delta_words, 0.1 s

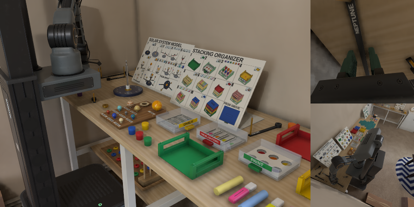R -457 497 1696, 0 100 0, 49 0 -87, 30. Base. Camera 1285, -1 37 93, 100 2 0

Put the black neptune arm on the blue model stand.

R down 13 away 1 tipaway 0 B500500500
